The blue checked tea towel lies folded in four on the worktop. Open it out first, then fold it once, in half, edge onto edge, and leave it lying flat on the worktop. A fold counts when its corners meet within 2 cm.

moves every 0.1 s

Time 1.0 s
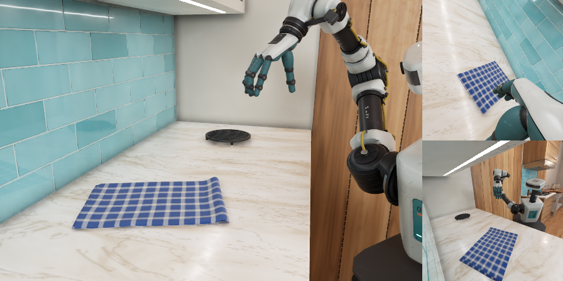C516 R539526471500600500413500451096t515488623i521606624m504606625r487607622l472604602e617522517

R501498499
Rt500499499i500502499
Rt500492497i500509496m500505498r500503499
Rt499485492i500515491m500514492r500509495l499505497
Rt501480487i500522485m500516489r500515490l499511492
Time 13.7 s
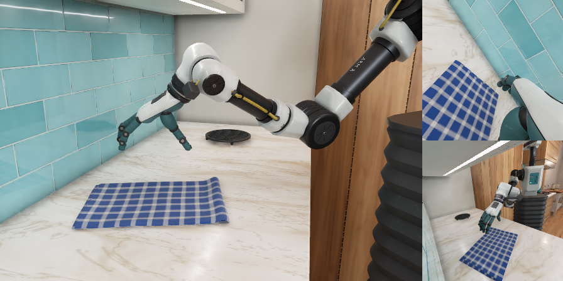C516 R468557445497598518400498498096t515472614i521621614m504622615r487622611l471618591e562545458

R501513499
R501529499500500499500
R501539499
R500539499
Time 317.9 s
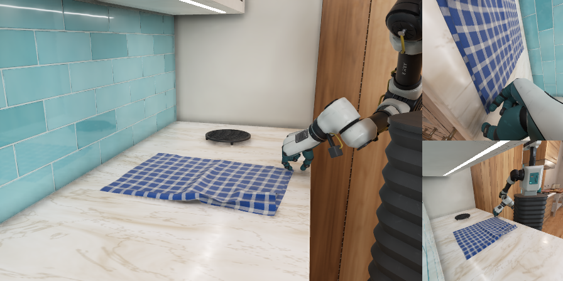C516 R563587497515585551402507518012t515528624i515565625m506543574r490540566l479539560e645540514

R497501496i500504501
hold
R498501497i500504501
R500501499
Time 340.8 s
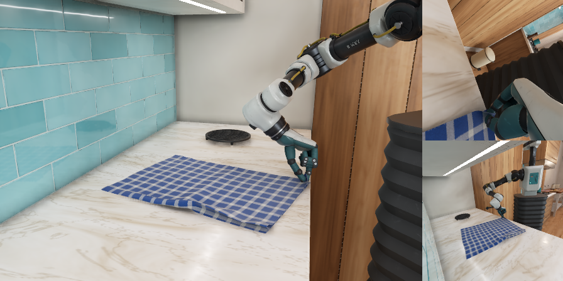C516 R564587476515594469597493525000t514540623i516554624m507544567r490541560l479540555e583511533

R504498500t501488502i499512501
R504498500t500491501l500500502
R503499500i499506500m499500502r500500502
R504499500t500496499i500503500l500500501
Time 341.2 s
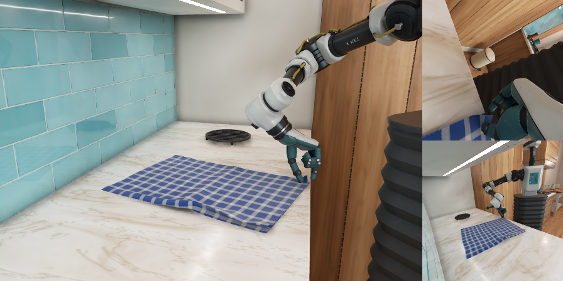C516 R566586476515594469597493525012t515528625i515565625m506544573r490540565l479539559e582507534

R504499500t500496500i500504500m500500501
Rt500497500
R502499499
R501498499
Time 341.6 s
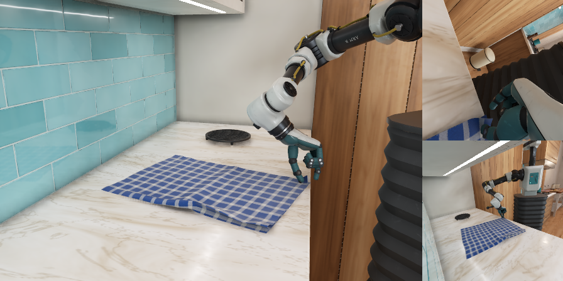C516 R567586476515594469597493525017t515525625i516569625m506544574r490540566l479539559e581504534

R500493499
R500487499
R500485499
R499488498e455434476
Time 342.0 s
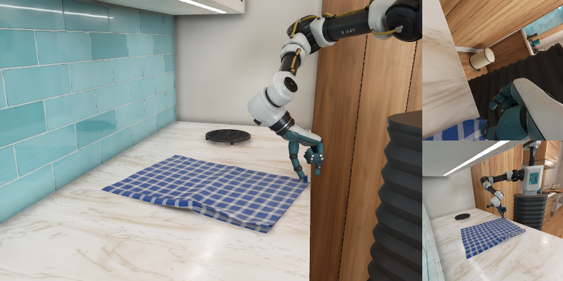C516 R567583477515594469597493525017t515524625i515569625m506544574r490540566l479539559e572489533

R499493497e468455478
hold
hold
hold
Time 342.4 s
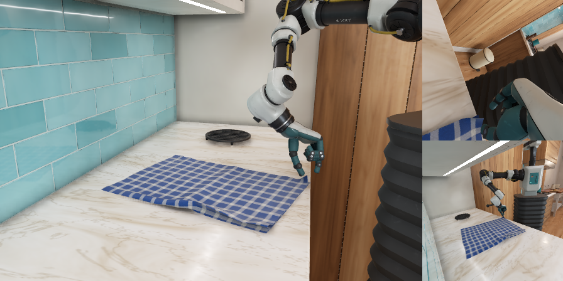C516 R567581476515594469597493525017t515524625i515569625m506544574r490540566l479539559e563478527

hold
hold
Rt500503500i499499500
R497497498503503500500t500505499i500497499e496493496
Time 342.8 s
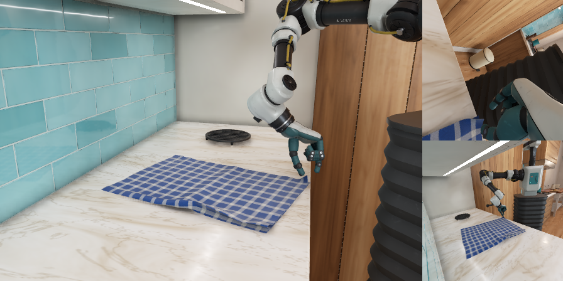C516 R567581476515594469597493525017t515524625i515569625m506544574r490540566l479539559e563478527

R495495497505506501500t501513497i501489497m500500498r500501498l500500499
R493494497508510501500t500504499i500497499m499500500r500501500l501500500
R493494496510512502500t501509497i501491498m500500498r500500498l500500499e501499501
R492494497512514503500t499495502i499503502m500500501r500500501l500500501e502499501
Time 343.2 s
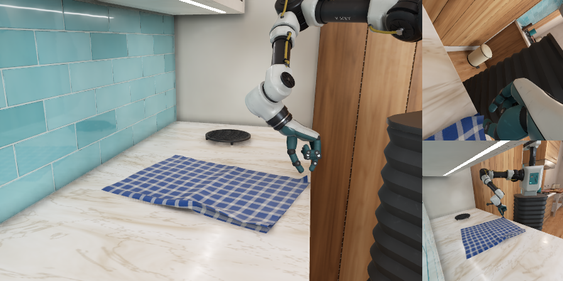C516 R564580476510597477599492512004t516534623i516562624m506544573r490540565l479539559e562476525

R494494497513515503500t500502500i500498500m501500500r500500499l500500499e503502503
R494495497513515502500t499494502i499505502m500500502r500500501l500500501e512515511
R494496497513515502500t500496501e521532518
R495498497513515502500e529549520
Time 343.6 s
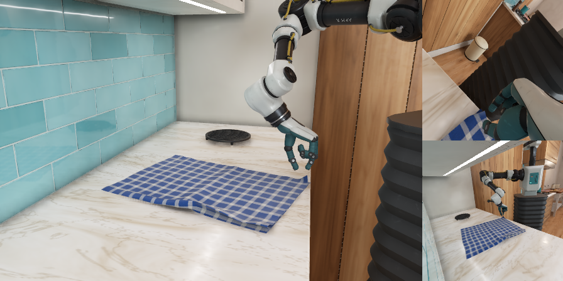C516 R561578476504600494599495491009t515531624i515565625m507543574r490540566l479539559e566481529

R495498497513515503500e527550515
R495500496513515503500e524548508
R495501497513515503500e519543502
R496503497513515502500e517542498
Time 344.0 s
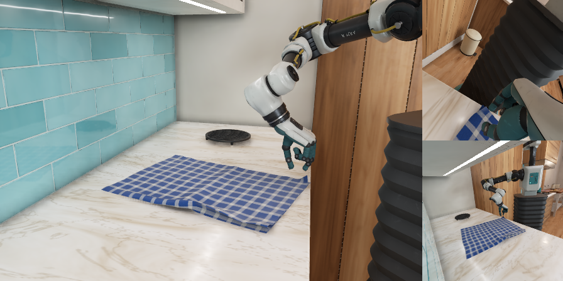C516 R559578476501599511595502470011t515529625i515565626m506543575r490540566l478539560e576501533

R497503498514515502500
R498504498514515502500
R498503498513515503500
R498503498512514503500
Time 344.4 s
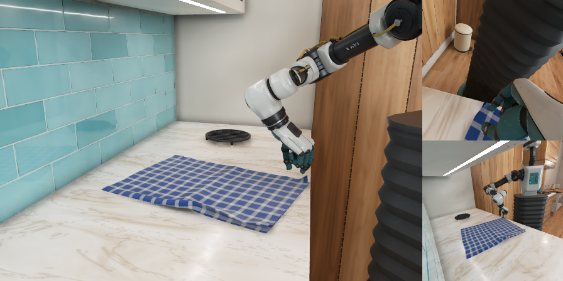C516 R558580476503596527588510454011t515529625i515565626m506543575r490540566l478539560e582516530

R498502498512513502500
R499501498508508501500
hold
hold
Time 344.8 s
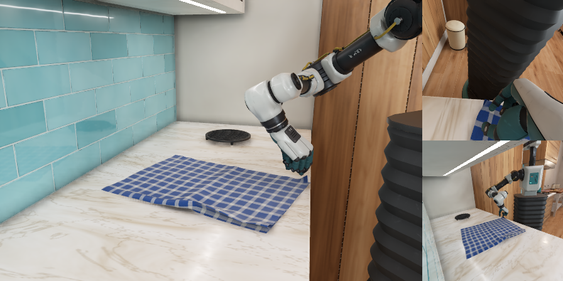C516 R557581477505592539580519443011t515529625i515565626m506543575r490540566l478539560e585524527

hold
R503503499
R506506500
R508507500
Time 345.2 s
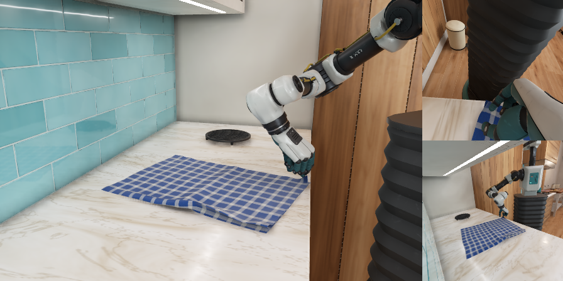C516 R559582477505592539580519443011t515529625i515565626m506543575r490540566l478539560e587525527

R507506501
R507505500
R506505500
R505505499
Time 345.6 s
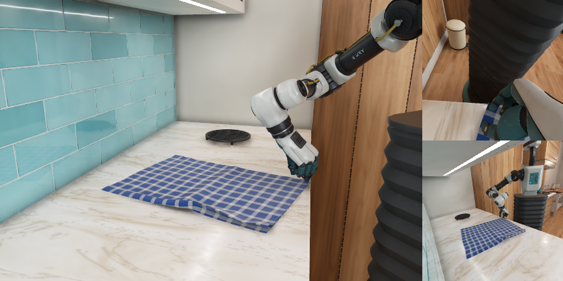C516 R561585478505592539580519443011t515529625i515565626m506543575r490540566l478539560e589526528

R504505499
R502504499
R500502499
hold
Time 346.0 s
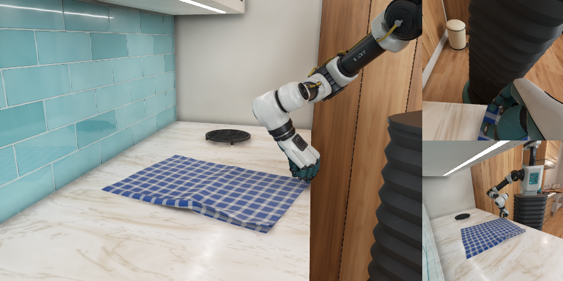C516 R562586478505592538580519443010t515529625i515565625m506543575r490540566l478539560e591527527

hold
R498501499
R496501498
R494500498
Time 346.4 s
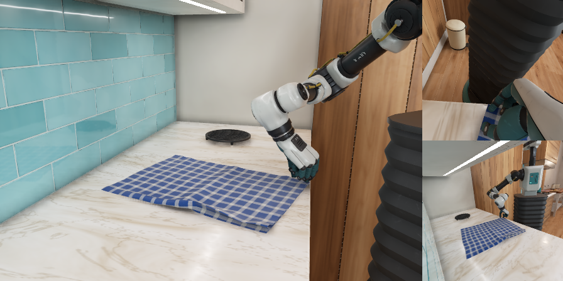C516 R562587477505592538580519443010t515529625i516564625m506543575r490540566l478539560e591528526

R493500498i499502500
R493500497i499503500
R494500497
R496500498
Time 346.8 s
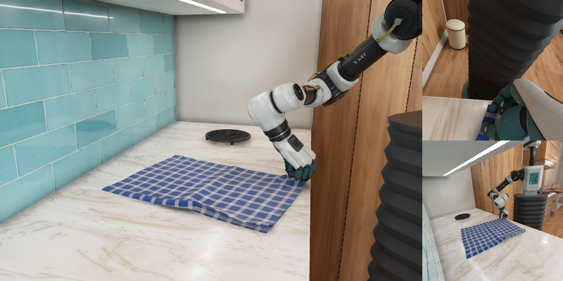C516 R559587477505592538580519443010t515529625i515564625m506544575r490540566l478539560e591531524

Ri499503501
Ri499503501
hold
Ri499504501
R500500499
R502500499
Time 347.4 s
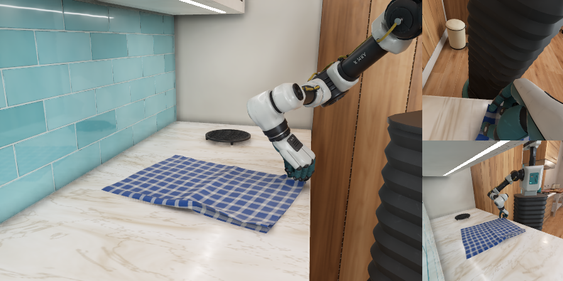C516 R559587477505592538580519443011t515528625i515564625m506544575r490540566l478539560e591532524

R504500500
R505500500
R505500500i499505501
R505501500
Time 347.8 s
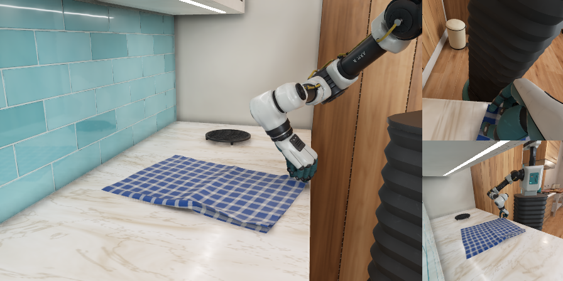C516 R561586477505592539580519443011t515528625i515564625m506544575r490540566l478539560e591530526

R504499500i498505501
R502497500
R500494499
R499490498
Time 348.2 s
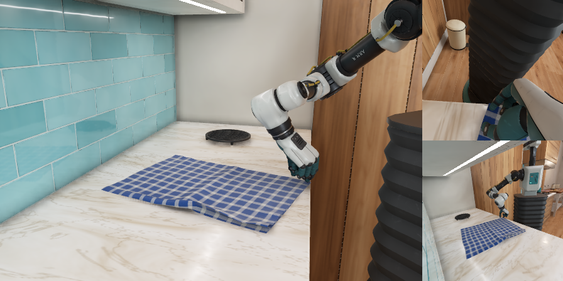C516 R562585478505592538580519443013t515528625i514568626m506544575r490540566l478539560e590527527

R497486498i500500499
R494483497i501497499
R490483496
R489485495
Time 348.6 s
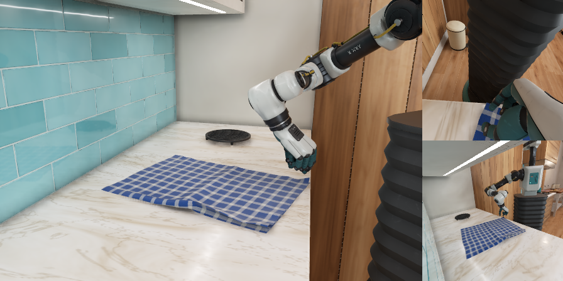C516 R559579477505592539580520443012t515528625i515566625m506544575r490540566l478539560e584520529

R491489496i500499500
R495494497
hold
R500499499
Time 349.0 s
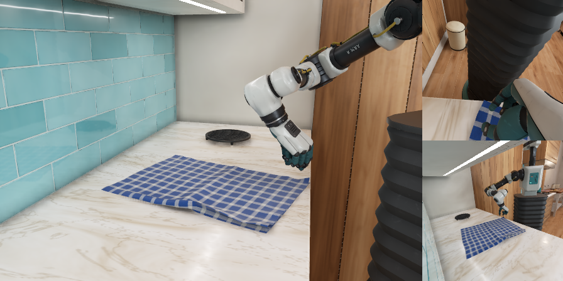C516 R557577476505592538580519443011t515528625i515566625m506544575r490540566l478539560e583520529

hold
R499497498500501500500t500494500i500506500
R490486495501506499500t500482500i500517500
R478474492502512498500t500471500i500528500
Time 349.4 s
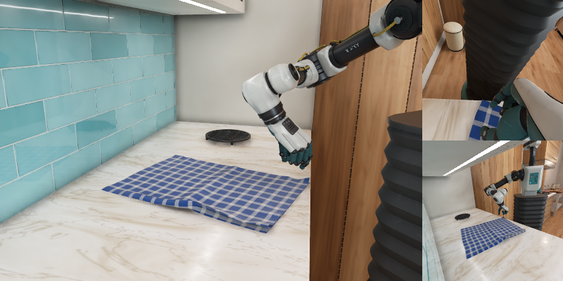C516 R556575476507592539578519441021t515522625i515572626m506544575r490540566l478539560e581518529

R468470490502516498500t500468499i500532499
R465475490501518500500t500477498i500522498
R464481490499519501500t500488498i500511498
R464485491497519502500
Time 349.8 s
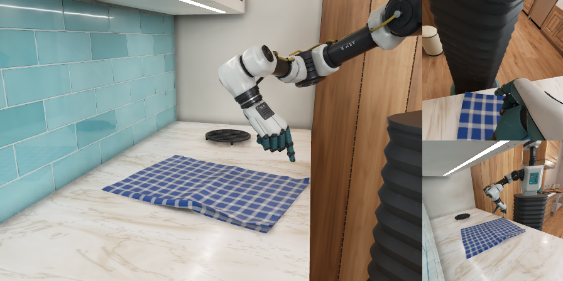C516 R541565472518592536559519422070t515489623i515604624m506544575r490540566l478539560e574517525

R465488491496518503500
R465490491496518504500t500499500
R465491492496518504500
R465492492496518504500
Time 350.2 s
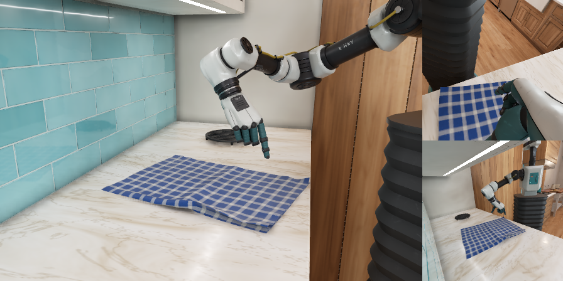C516 R526561469521594525537516408072t515488623i515606624m506544575r490540566l478539560e570519521

R465492492495518504500
R466492492495517504500
R466492492495517504500
R466493492495518504500
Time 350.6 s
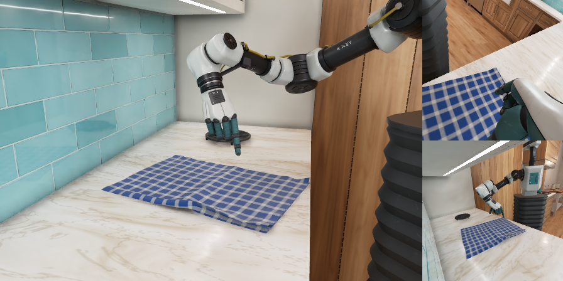C516 R512559465522597513512510401072t515488623i515606624m506544575r490540566l478539560e567521517

R466493493494518504500
R467493493494517504500
R468493493494517504500
R471493493495515503500
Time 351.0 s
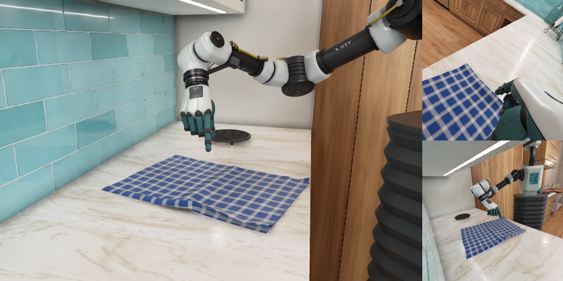C516 R498556462519598500488502401072t515488623i515606624m506544575r490540566l478539560e563522513

R482495495497510502500
R493497497
hold
hold
hold
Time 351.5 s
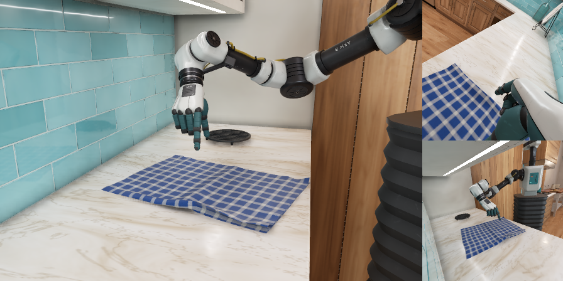C516 R495556461517598497482500402072t515488623i515606624m506544575r490540566l478539560e562523511

hold
hold
R502498500
hold
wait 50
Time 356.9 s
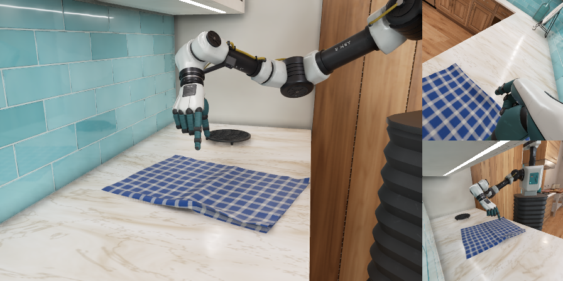C516 R495556462517598497482500402072t515488623i515606624m506544575r490540566l478539560e562522511

R496509492
R491520483
R487532477
R486537477
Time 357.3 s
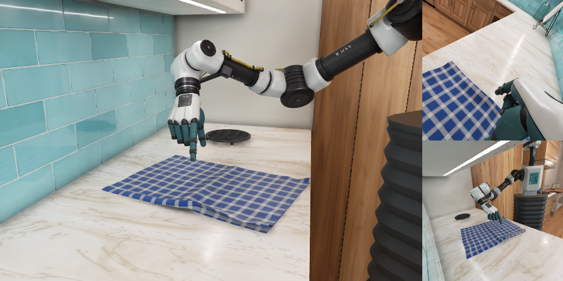C516 R491563457518598497482500402072t515488623i515606624m506544575r490540566l478539560e560530501

R490538482
R495535489
R498529496
R500523499
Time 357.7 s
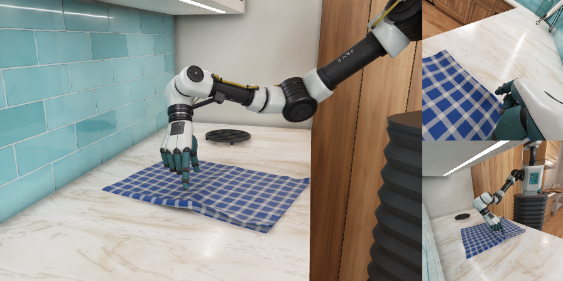C516 R488578452518598497482500402072t515488623i515606624m506544575r490540566l478539560e559536490

R501518499
R502515499
R502511499
R502508500
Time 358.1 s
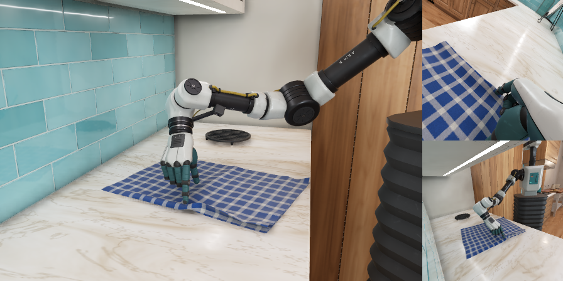C516 R488585451518598497482500402072t515488623i515606624m506544575r490540566l478539560e560538488

R501504500
R501502500
hold
R502499499
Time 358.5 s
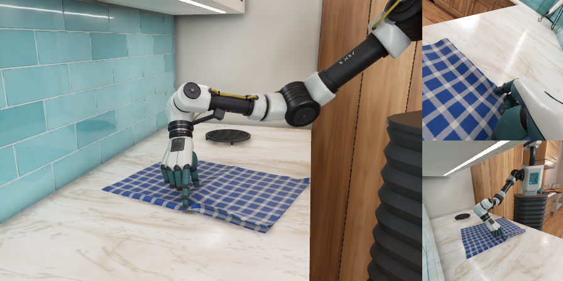C516 R488587451517598497482500402072t515488623i515606624m506544575r490540566l478539560e560538487

hold
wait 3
R501492500
R501485500
R501476500
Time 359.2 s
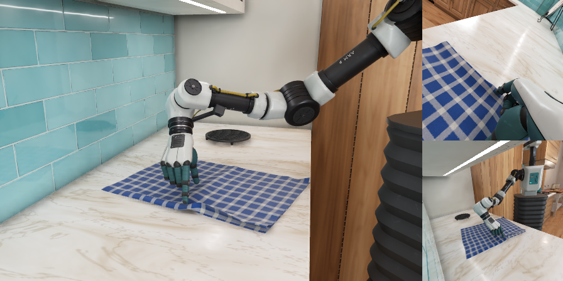C516 R488584451517598497482500402072t515488623i515606624m506544575r490540566l478539560e560538488

R502468500
R502458499
R502452500
R501451499
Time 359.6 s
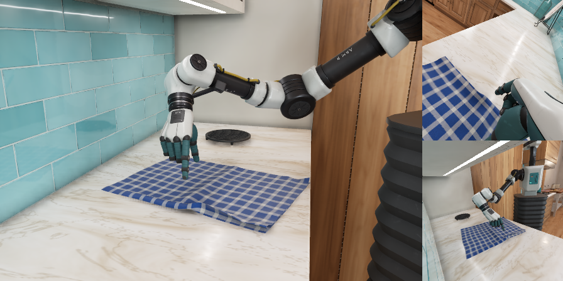C516 R488567452517599497482501402072t515488623i515606624m506544575r490540566l478539560e558534492

R501455500
R501463500
R501470499
R502483499
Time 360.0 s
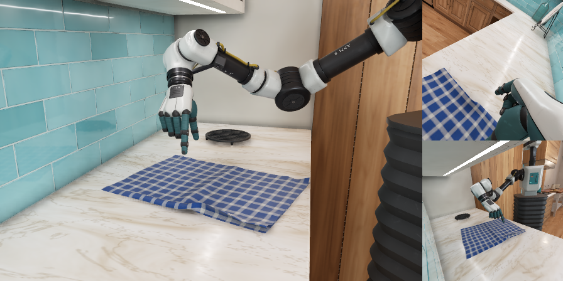C516 R488554451517598497482500402072t515488623i515606624m506544575r490540566l478539560e555529495

hold
hold
hold
hold
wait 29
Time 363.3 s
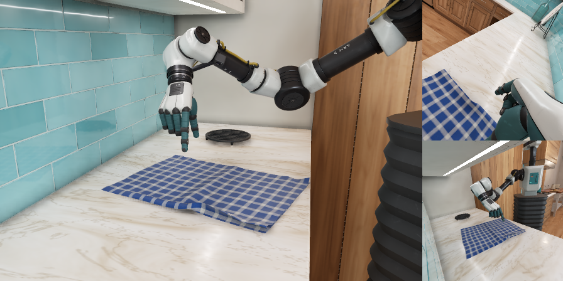C516 R488554451517598497482500402072t515488623i515606624m506544575r490540566l478539560e555528495

R508510496
R515522493
R520533491
R520537492
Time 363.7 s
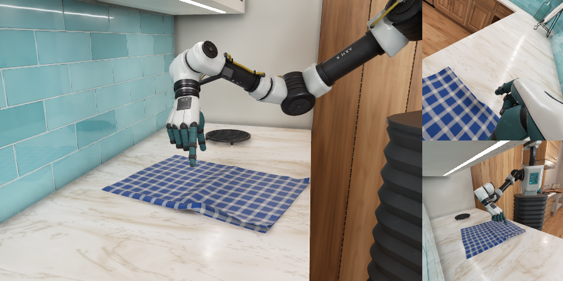C516 R493564449518598497482501402072t515488623i515606624m506544575r490540566l478539560e560532497

R517541493
R512540495
R507534497
R503525499
